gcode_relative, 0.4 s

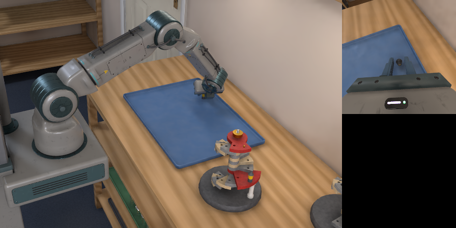R 712 224 34, 23 67 -71, 95 -33 0, 30. Base. Camera -186 -1152 1024, 40 73 -56, 89 -46 3

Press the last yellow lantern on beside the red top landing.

G91 G1 X-0.7 Y-0.4 Z-4.1 A0.0 B0.0 C0.0 S19.6
